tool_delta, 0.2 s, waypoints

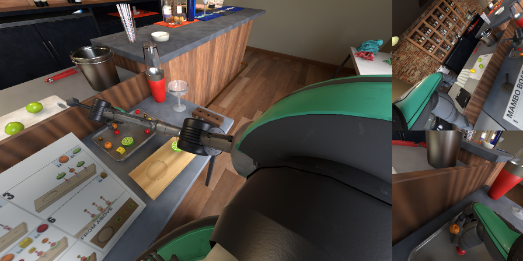R -369 485 466, -33 94 3, 12 1 99, 13, tips 15 27 124, 15 66 125, 7 43 74, -10 40 66, -21 39 59. L -514 54 -146, -31 93 18, 41 31 -86, 96, tips 15 12 123, 21 -106 124, 4 -106 125, -13 -107 122, -28 -104 102. Base. Head -43 46. Camera 508, 2 74 67, 100 -3 0

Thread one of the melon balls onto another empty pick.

R500500500500500500497t500501500i500498500m500500500r500500500l499500500 L500500500 B500500500
